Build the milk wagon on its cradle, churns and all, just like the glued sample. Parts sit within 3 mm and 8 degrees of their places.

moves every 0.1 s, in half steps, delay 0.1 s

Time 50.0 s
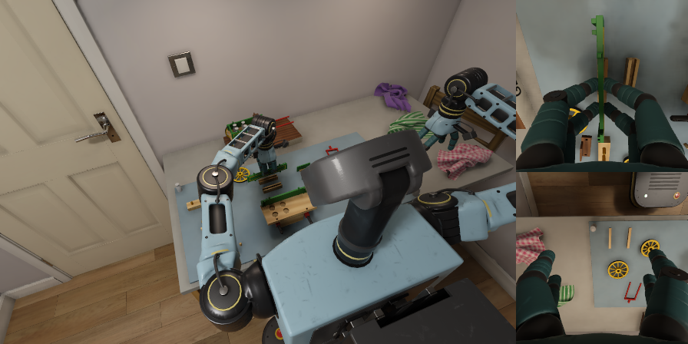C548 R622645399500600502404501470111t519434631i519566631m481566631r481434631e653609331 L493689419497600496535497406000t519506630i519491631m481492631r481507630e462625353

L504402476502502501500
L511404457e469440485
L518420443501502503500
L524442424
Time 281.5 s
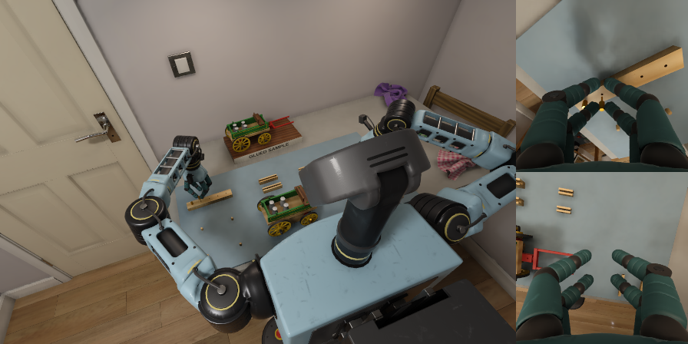C548 R578658408483595527589502546024t519480631i519520631m481520631r481480631e649626353 L432693399499599485598498483003t519510631i519490631m481489632r481511632e424628332

Lm500503498r500497498
Lr500496498
L501496496m500504498
L501478496500502500500
L501454496500506500500
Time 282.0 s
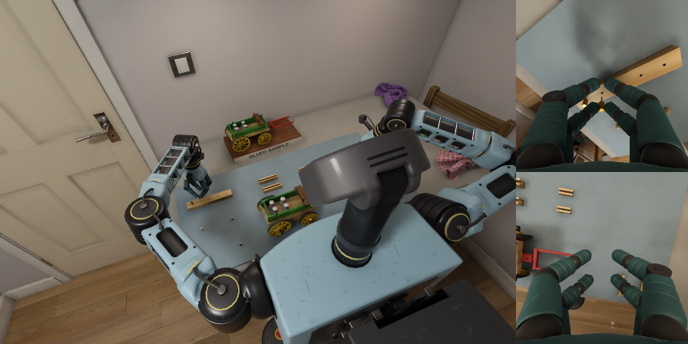C548 R578658408483595527589502546024t519480631i519520631m481520631r481480631e649626353 L432692399499599485598498483003t519510631i519490631m481489631r481511631e424627332

L506424494500518500500
L512404489500532500500r500496498
L525402481498550499500
L540412471498562499500
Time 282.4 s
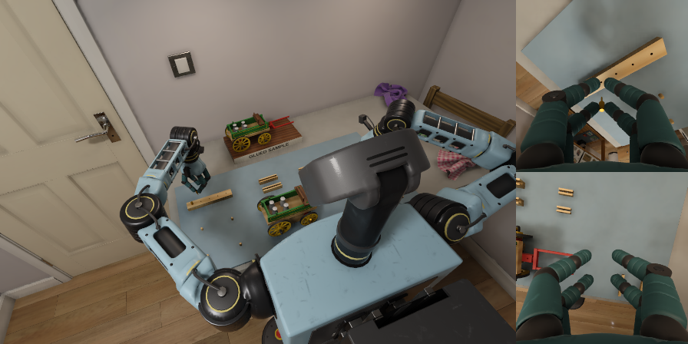C548 R578658408483595527589502546024t519480631i519520631m481520631r481480631e649626353 L433679398497599486595498470004t519510631i519490631m481489631r481511631e423621330

L556432460498568499500m500505499
L569448452498572499500
L586466441497580501500r500496499
L600478431497588501500m500505498r500495499
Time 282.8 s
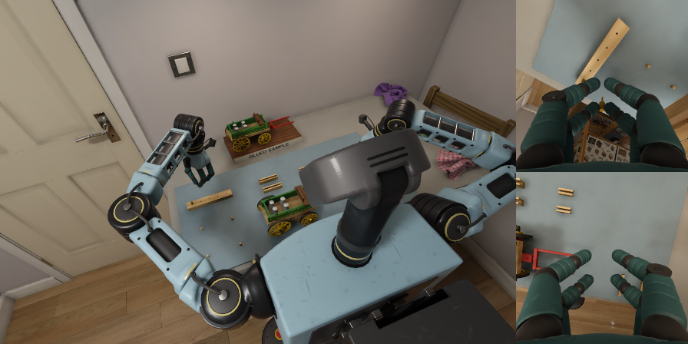C548 R578658408483595527589502546024t519480631i519520631m481520631r481480631e649626353 L441668391491599488575498434004t519510631i519490631m481489632r481511631e421617326

L609488423497594501500
L612496420498596499500m500505498e494492487
L613502418496598499500
L610504420496598501500
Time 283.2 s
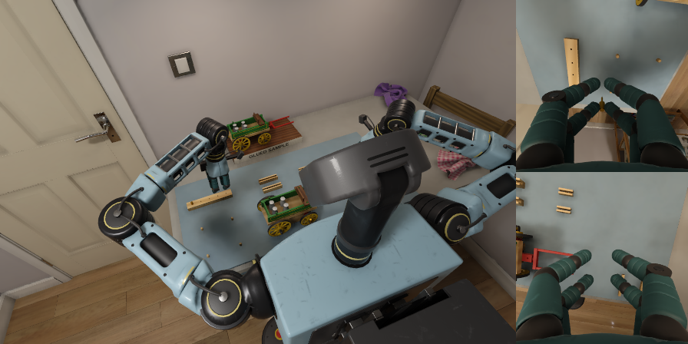C548 R578658408483595527589502546024t519480631i519520631m481520631r481480631e649626353 L457666379484599495529499404004t519510631i519490631m481490631r481511632e419616323

L610502421497598501500r500494498
L612502422498598499500
L612502420498598499500
L612504420498598499500e530492536
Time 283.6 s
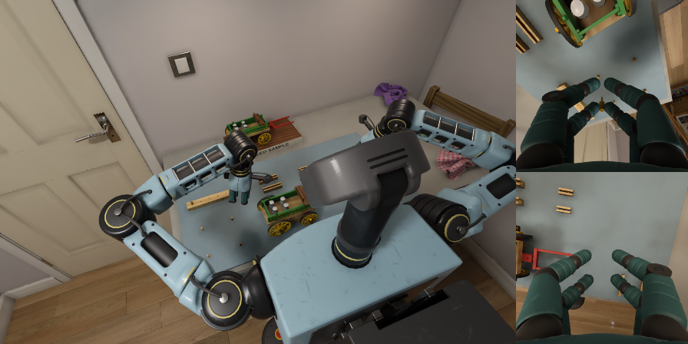C548 R578658408483595527589502546024t519480631i519520631m481520631r481480631e649626354 L474666367482598504471499404004t519510631i519490631m481490631r481511632e421615326

L612508420498596499500r500494497e538490543
L610514421498594499500m500506497
L596522430498584499500
L577534444498570499500
